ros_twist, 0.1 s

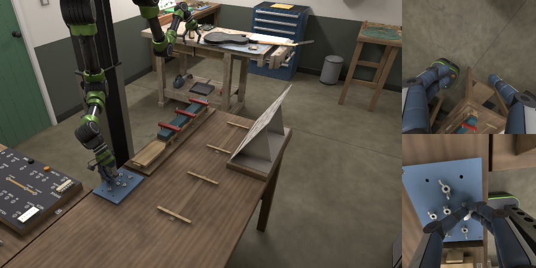R 343 -459 894, 1 0 -100, -100 0 -1, 0, tips 0 -10 145, 12 4 146, -12 10 147. L 79 700 1148, 0 0 -100, 87 50 0, 71, tips 0 45 145, 12 -43 146, -12 -44 146. Base. Camera 1129 -1088 1787, -39 72 -57, 88 48 2

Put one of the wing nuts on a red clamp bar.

right_twist: {linear: {x: -0.009, y: 0.002, z: 0.006}, angular: {x: 0.03, y: -0.42, z: 0.02}}
right_gripper: {position: 0.000}
right_thumb: {thumb_x: 0.000, thumb_y: 0.000, thumb_z: 0.000}
right_index: {index_x: 0.000, index_y: 0.000, index_z: 0.000}
right_middle: {middle_x: 0.000, middle_y: 0.000, middle_z: 0.000}
left_twist: {linear: {x: 0.000, y: 0.000, z: 0.000}, angular: {x: 0.00, y: 0.00, z: 0.00}}
left_gripper: {position: 0.071}
left_thumb: {thumb_x: 0.000, thumb_y: 0.000, thumb_z: 0.000}
left_index: {index_x: 0.000, index_y: 0.000, index_z: 0.000}
left_middle: {middle_x: 0.000, middle_y: 0.000, middle_z: 0.000}
cmd_vel: {linear: {x: 0.000, y: 0.000}, angular: {z: 0.00}}
